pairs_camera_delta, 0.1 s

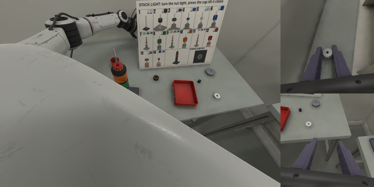R 457 82 298, 4 -27 96, 100 5 -3, 50. L 82 -377 730, 71 1 71, 44 78 -45, 25. Base. Head 35 60. Camera 466, 0 -50 -87

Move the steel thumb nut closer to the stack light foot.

R: position x=-1 y=+0 z=+1 rotation rx=+0.0 ry=-0.2 rz=+0.7 | L: position x=+0 y=-1 z=-2 grip=-5 | base forward=+0 left=+0 turn_left=+0.0
